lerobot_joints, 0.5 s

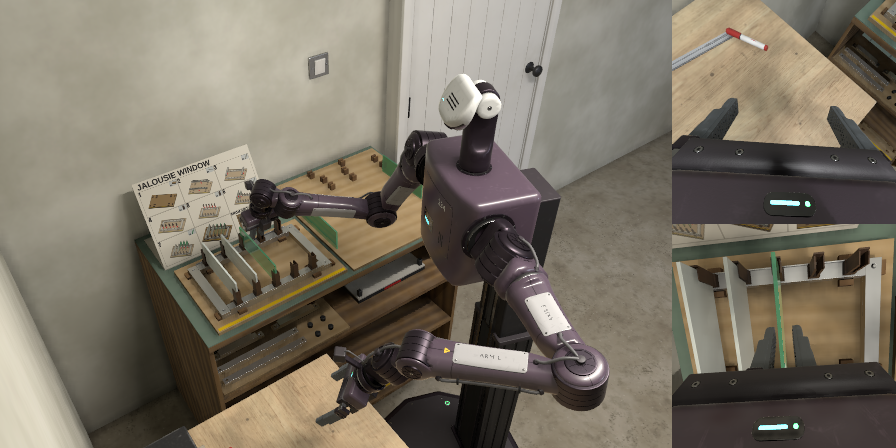R joints 14 22 4 92 18 -99 45, 530 -450 167, 13 -32 -94, -94 -34 -1, 20. L joints 117 92 -127 128 -42 -9 90, 474 274 265, 56 -32 -77, -50 -87 0, 110. Torso joints 890. Base. Camera 649 1083 1425, -18 -75 -63, -97 25 -2
{"right_j1.pos": 14.3, "right_j2.pos": 21.9, "right_j3.pos": 3.9, "right_j4.pos": 92.1, "right_j5.pos": 18.1, "right_j6.pos": -98.6, "right_j7.pos": 44.6, "right_grip.pos": 18, "left_j1.pos": 117.4, "left_j2.pos": 92.4, "left_j3.pos": -127.3, "left_j4.pos": 127.9, "left_j5.pos": -42.3, "left_j6.pos": -8.8, "left_j7.pos": 89.6, "left_grip.pos": 100, "t1.pos": 889.6, "forward.pos": 0.0, "left.pos": 0.0, "turn_left.pos": 0.0}

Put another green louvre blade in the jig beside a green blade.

{"right_j1.pos": -2.3, "right_j2.pos": 15.3, "right_j3.pos": 27.0, "right_j4.pos": 106.4, "right_j5.pos": 10.4, "right_j6.pos": -96.5, "right_j7.pos": 34.4, "right_grip.pos": 18, "left_j1.pos": 117.4, "left_j2.pos": 92.2, "left_j3.pos": -127.3, "left_j4.pos": 127.7, "left_j5.pos": -42.2, "left_j6.pos": -8.7, "left_j7.pos": 89.7, "left_grip.pos": 100, "t1.pos": 889.3, "forward.pos": -0.1, "left.pos": 0.1, "turn_left.pos": 0.0}
